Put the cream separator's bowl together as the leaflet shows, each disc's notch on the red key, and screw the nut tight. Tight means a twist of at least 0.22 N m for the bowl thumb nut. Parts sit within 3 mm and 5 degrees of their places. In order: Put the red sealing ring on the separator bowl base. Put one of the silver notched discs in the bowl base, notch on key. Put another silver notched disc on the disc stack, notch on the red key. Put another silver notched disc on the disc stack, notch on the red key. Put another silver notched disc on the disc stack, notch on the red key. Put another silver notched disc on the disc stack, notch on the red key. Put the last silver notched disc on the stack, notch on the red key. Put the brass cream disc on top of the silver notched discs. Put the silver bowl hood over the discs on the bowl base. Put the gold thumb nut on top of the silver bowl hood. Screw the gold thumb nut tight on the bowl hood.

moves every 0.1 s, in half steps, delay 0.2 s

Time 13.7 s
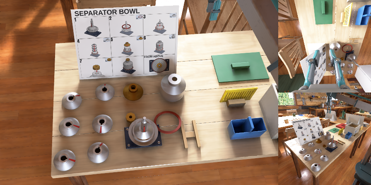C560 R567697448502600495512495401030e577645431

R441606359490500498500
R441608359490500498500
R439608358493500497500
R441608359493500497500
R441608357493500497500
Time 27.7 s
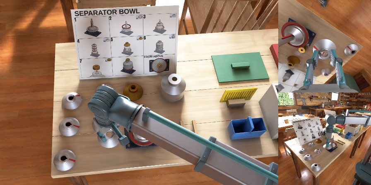C560 R482743356500600500417500444036e502689344

R600398541500652500500
R604430542500644500500
R600466541500632500500
R581504534500614500500
R558530525500594498500
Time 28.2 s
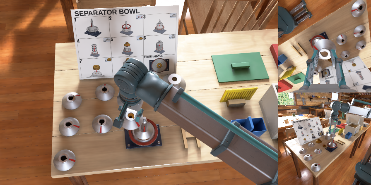C560 R501722364500600500409500541036e520670350

R534540514500570498500
R517536507500546498500
R506524503500526500500
R502512500
hold
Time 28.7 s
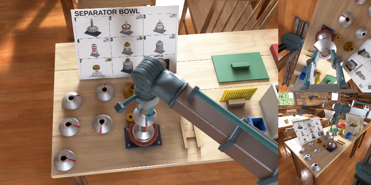C560 R510727368500600500443500582036e530673353

hold
hold
R498518500
R498538498
R498564498
R500582498
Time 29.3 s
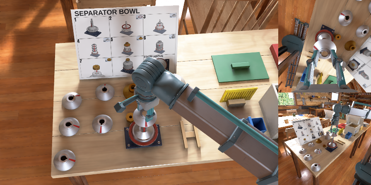C560 R510729368500600500446500584036e530675353

R500582500
R500574500
R500560500
R500548500
R500542500
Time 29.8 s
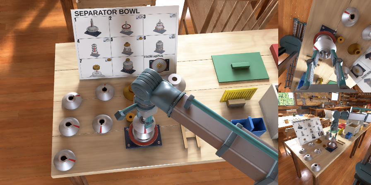C560 R510743368500600500446500584036e530687353

R500538500
R500538500
R500538500
R500534500
R500530500
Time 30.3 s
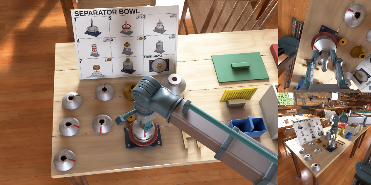C560 R510751368500600500446500584036e530694353

R500520500
hold
hold
hold
R500502500500500500520
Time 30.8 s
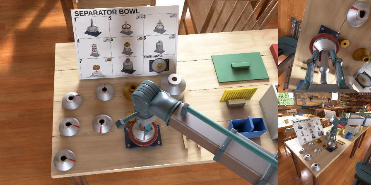C560 R510757368500600500446500584036e530699353

hold
hold
hold
hold
hold
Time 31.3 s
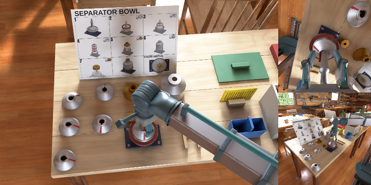C560 R510757368500600500446500584056e530699353

R500492500
R500478500
R500448500
R500412500
R498384502
R491368502
R470384509
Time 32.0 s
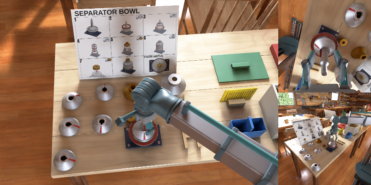C560 R510748368500600500446500584056e530689353

R437418519
R405468531
R381522539
R372564541
R372594541
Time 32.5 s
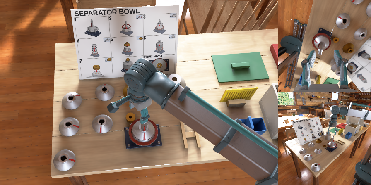C560 R503731370500600500446500584056e523677355

R381608537
R392614533
R413610529
R437602521
R461584513
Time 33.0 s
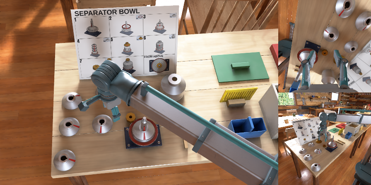C560 R479747378501600500446500584056e500691364

R479562506
R491540502
hold
hold
hold
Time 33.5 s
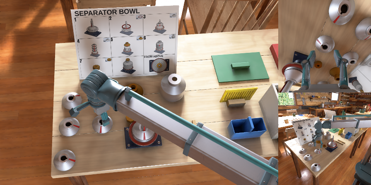C560 R471763381500600500446500584056e491705367

hold
R500510500
R498522500
R498536500
R498546500
R498542500
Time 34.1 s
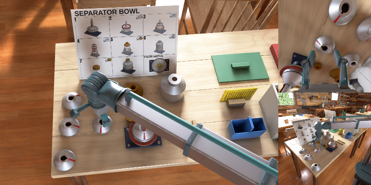C560 R470765381500600500446500584056e491707367

R498534500
hold
R500510500
hold
hold
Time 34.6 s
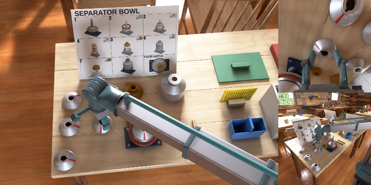C560 R470773381500600500446500584056e491713367

hold
R500500500500500500460
R500500500500500500460
R500500500500500500460
R500500500500500500460
R500500500500500500460
R500500500500500500462
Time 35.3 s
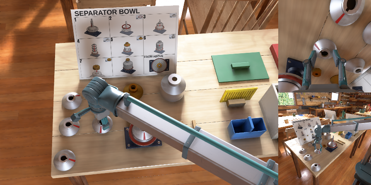C560 R470773381500600500446500584045e491713367

hold
hold
R500492500
R500476500500498500500
R509446498500496500500
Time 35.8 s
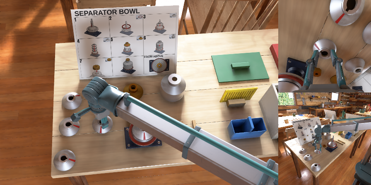C560 R470773381500600500446500584037e491713367

R524412492500492500500
R543382486500490500500
R565360480500488500500
R580354476500486500500
R591352472500486500500
